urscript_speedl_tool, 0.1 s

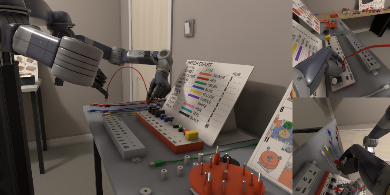R -175 190 923, 63 74 23, -35 0 94, 3, tips 16 34 124, 16 59 125, 6 44 65, -10 43 58, -21 41 52. L 12 218 918, -52 83 -20, -35 0 94, 2, tips 15 -35 124, 16 -59 125, 7 -45 63, -10 -43 56, -22 -42 51. Base. Camera 316, 0 22 98, 100 0 0

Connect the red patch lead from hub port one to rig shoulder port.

speedl(in_tool([-0.002, -0.017, 0.037, -0.01, -0.29, 0.01]), a=5) # right
rq_move(255) # right
set_thumb([0.000, 0.000, 0.000]) # right
set_index([0.000, 0.000, 0.000]) # right
set_middle([0.000, 0.000, 0.000]) # right
set_ring([0.000, 0.000, 0.000]) # right
set_little([0.000, 0.000, 0.000]) # right
speedl(in_tool([-0.030, -0.004, 0.061, 0.00, 0.00, 0.00]), a=5) # left
rq_move(255) # left
set_thumb([0.000, 0.000, 0.000]) # left
set_index([0.000, 0.000, 0.000]) # left
set_middle([0.000, 0.000, 0.000]) # left
set_ring([0.000, 0.000, 0.000]) # left
set_little([0.000, 0.000, 0.000]) # left
set_base([0.000, 0.000, 0.00])
